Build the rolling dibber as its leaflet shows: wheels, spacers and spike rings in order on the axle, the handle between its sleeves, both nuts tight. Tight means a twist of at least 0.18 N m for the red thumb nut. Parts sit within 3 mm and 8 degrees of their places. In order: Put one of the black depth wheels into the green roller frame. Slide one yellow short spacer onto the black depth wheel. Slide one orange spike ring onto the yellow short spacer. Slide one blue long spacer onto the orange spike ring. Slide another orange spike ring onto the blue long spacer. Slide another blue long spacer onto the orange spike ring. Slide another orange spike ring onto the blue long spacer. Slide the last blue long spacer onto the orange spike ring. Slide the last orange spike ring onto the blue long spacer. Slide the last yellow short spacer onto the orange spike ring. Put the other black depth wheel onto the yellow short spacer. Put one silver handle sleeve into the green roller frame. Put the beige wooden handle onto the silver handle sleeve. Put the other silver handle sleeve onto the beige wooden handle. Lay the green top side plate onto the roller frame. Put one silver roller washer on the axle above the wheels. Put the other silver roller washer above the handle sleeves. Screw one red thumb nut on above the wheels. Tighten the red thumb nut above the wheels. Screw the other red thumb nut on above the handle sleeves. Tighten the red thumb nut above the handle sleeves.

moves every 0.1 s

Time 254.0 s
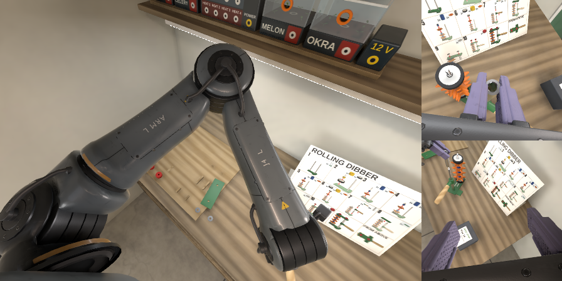C552 R639576206488568572584469544094e577542120 L573640281566571524534500406017e508549322

L500509499
L500511500
L500513500
L500516500
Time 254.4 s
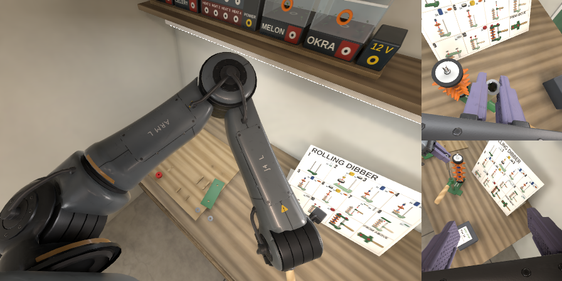C552 R639576206488568572584469544094e577542120 L573645281566571524534500406017e509552322

L500520500e506511497
L500527500
L500531500
L500531500
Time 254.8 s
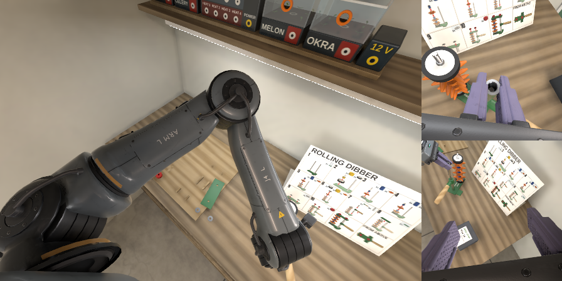C552 R639576206488568572584469544094e577542120 L573658281566571524534500406017e512560321

L500526500
L499520500
L499515500500500500518
L500508500
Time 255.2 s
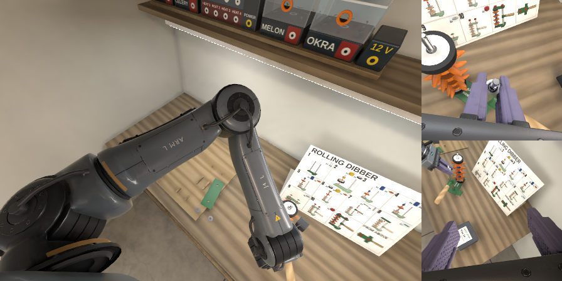C552 R639576206488569572584469544094e577542120 L573666281566571524534501406017e513567321

hold
hold
hold
hold
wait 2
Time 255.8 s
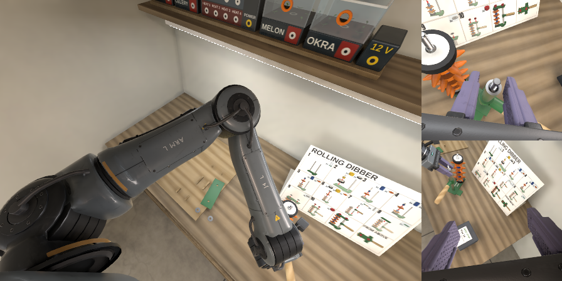C552 R639576206488568572584469544094e577542120 L573666281566571524534500406035e513567321

L489491496e500495499
L477484493500500500530e499491499
R500500500 L470484496e499493501
L468488502500499501500e497494503
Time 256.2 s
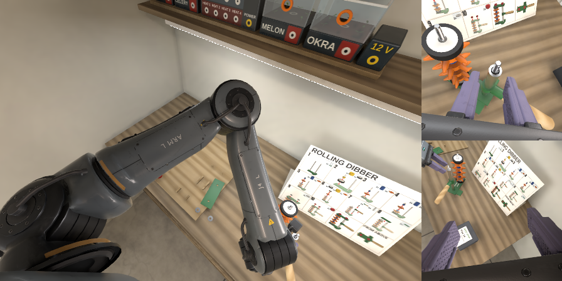C552 R639576206488568572584469544094e577542120 L565660279566571524534500406035e513564321

L467499511497494505500e493496508
L469509520495490509500
L469518529495488511500
L468523533494488512500
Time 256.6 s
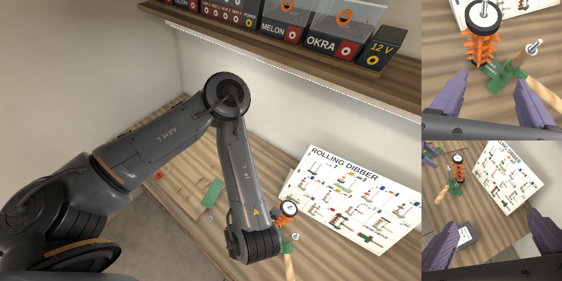C552 R639576206488568572584469544094e577542120 L550663287555579527546499411065e507564328

L469524533493488512500
L470522532494488511500
L469522531494489511500
L468523532493489511500e459516529
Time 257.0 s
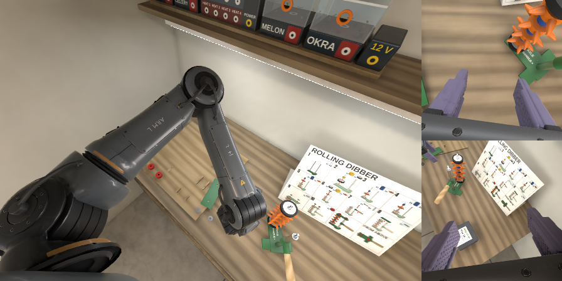C552 R639576206488568572584469544094e577542120 L536674301535590526561500421065e493568340

L469523532492488510500e455519528
L470523531491488509500e452518525
L471522531490488508500e448518522
L470522532490488508500
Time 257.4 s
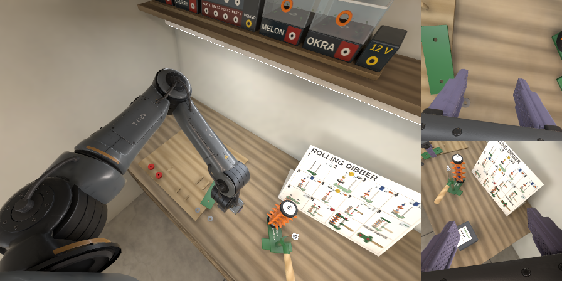C552 R639576206488568572584469544094e577542120 L523684315518597518575499433065e472577351

L470522531490489508500
L471522529490489508500
L474522525491488508500e472513504
L477522521492489507500e478514502
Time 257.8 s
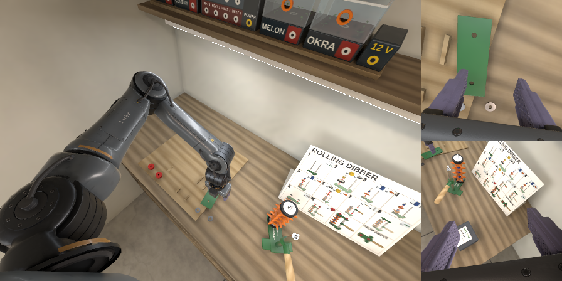C552 R639576206488568572584469544094e577542120 L510694327504600505585500448065e456582354

L484523515495494504500
L491522510498498501500
L496514504
hold
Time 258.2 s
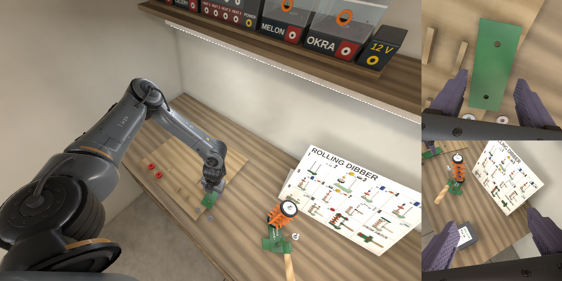C552 R639576206488568572584469544094e577542120 L505702332500600500588500453065e453586354

hold
hold
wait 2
L501499499
hold
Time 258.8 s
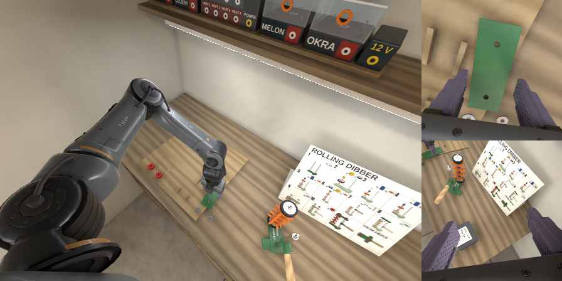C552 R639576206488568572584469544094e577542120 L505702332500600500588500453065e453586354

hold
hold
L500501500
L499503499
L498504498
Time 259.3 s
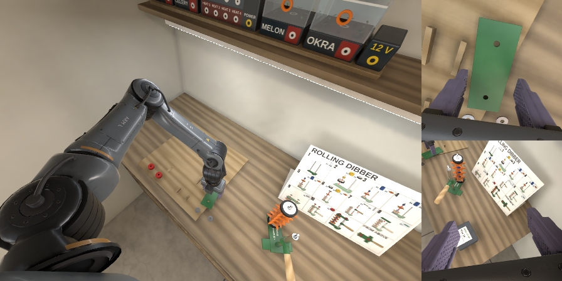C552 R639576206488568572584469544094e577542120 L505703331500600500588500453065e453586354

L498505497
L498504498
L498504498
L498504498
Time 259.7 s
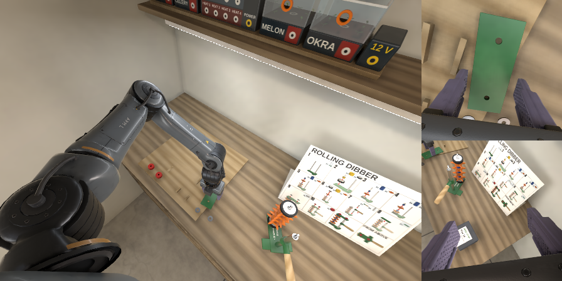C552 R639576206488568572584469544094e577542120 L504705330500600500588500453065e453587353

L499504498
L499504498
L499505499
L500505500
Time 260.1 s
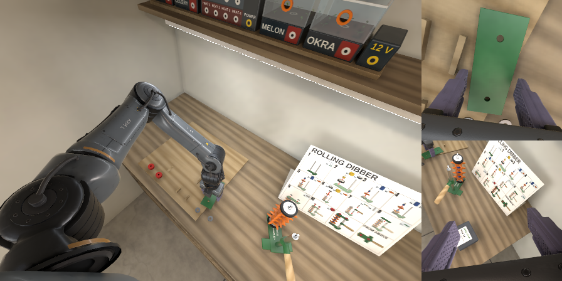C552 R639576206488568572584469544094e577542120 L504707330500600500588500453065e454588353

L500505500
L500504500
L500504500
L500504500
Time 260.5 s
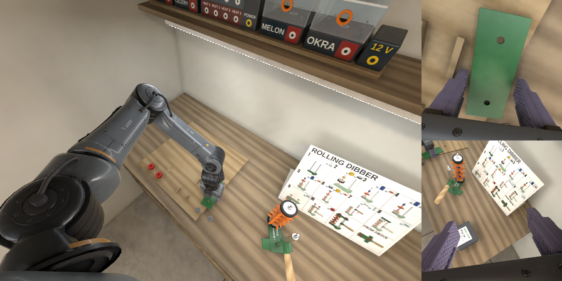C552 R639576206488568572584469544094e577542120 L504709330500600500588500453065e454590353

L500503500
L500503500
L500500500
hold
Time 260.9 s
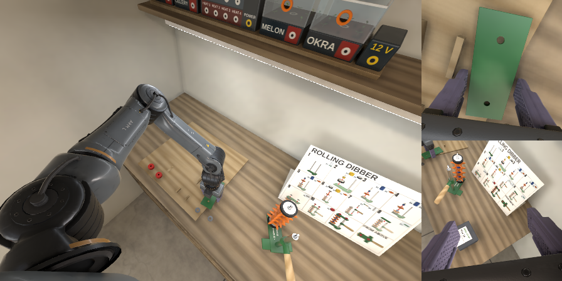C552 R639576206488568572584469544094e577542120 L504709330500600500588500453065e455590353

hold
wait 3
L501500500500500500477
hold
hold
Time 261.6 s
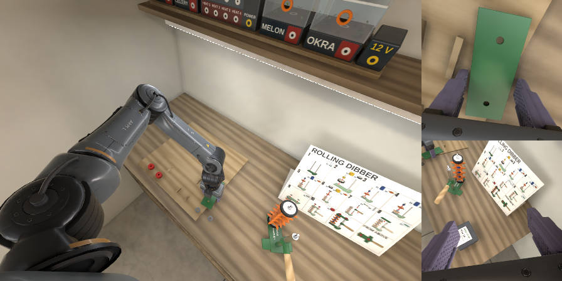C552 R639576206488568572584469544094e577542120 L504709330500600500588500453061e455590353

hold
hold
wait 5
L499500500
hold
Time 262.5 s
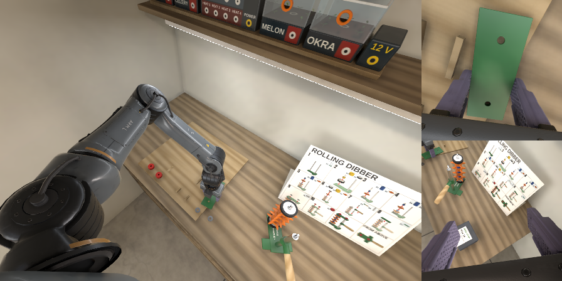C552 R639576206488568572584469544094e577542120 L504709330500600500588500453056e455590353

hold
L501486500
L504472499
L511466497500499500500
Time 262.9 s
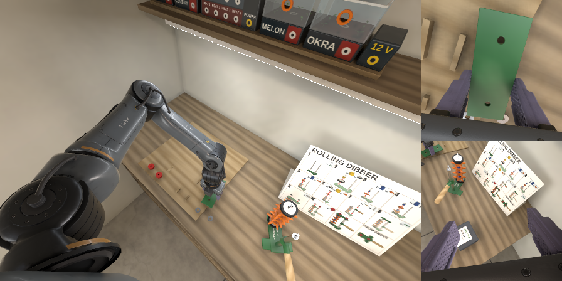C552 R639576206488568572584469544094e577542120 L505702329500600500588500453056e453587353

L516466492500497500500
L520468487500495500500
L523472485500494500500
L526474484500494500500e526490496
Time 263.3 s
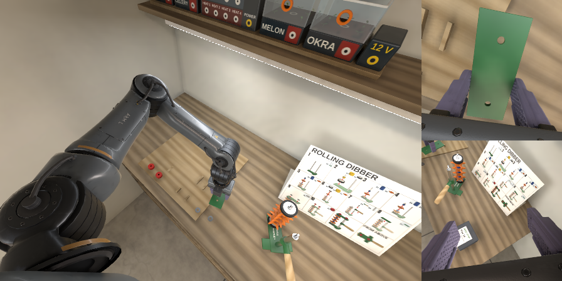C552 R639576206488568572584469544094e577542120 L514688324500600500592500460056e458582354

L527474483500494500500e528488495
L528474483500494500500
L528474483500494500500
L528475484500494500500
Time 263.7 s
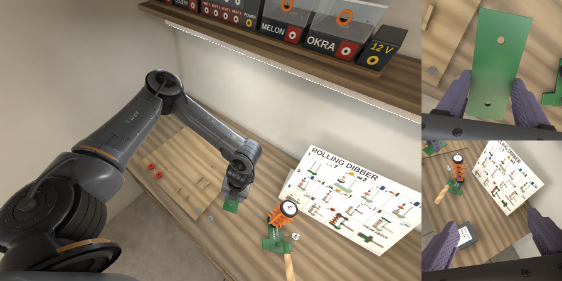C552 R639576206488569572584469544094e577542120 L526677316500600500595500469056e470578351

L527476485500494500500
L528476484500494500500
Re500500500 L528476483500494500500e529482487
L528475483500494500500e531473483
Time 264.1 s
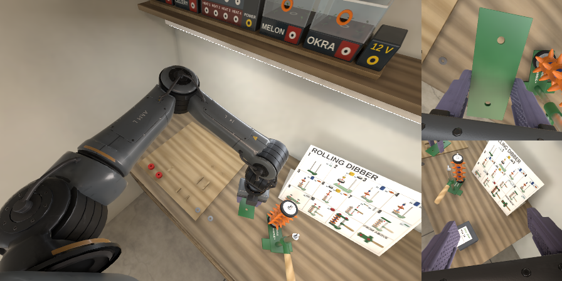C552 R639576206488569572584469544094e577542120 L539667309500600500598500478056e482572347

L528475484500494500500e529470482
L527475484500494500500e525475482
L527475484500494500500e523478481
L527476483500494500500e523479479
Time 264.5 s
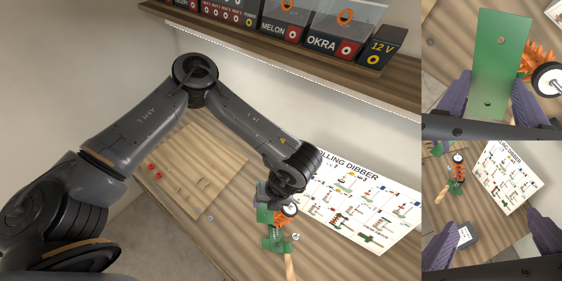C552 R639576206488569572584469544094e577542120 L551656302499600500599501488056e493561339

L528479483500494499500e522484479
L525489484500496500500e521495481
L520497487e518500484
L512500492
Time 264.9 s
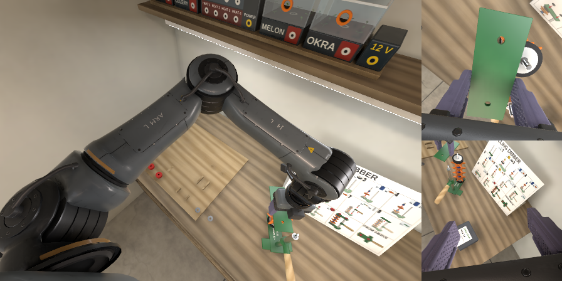C552 R639576206488569572584469544094e577542120 L561652296499600499600501493056e502557331

L505500497
hold
hold
hold
L501499500
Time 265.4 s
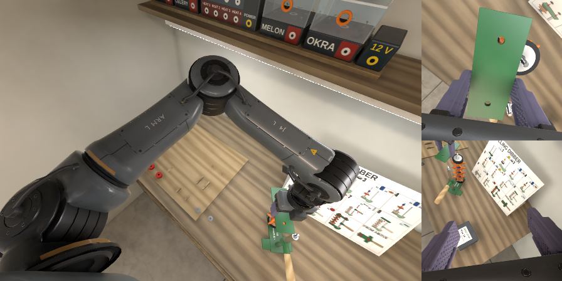C552 R639576206488568572584469544094e577542120 L562653295499600500600501493056e504558330

L502500498
L504500497
L505500497
L504500497
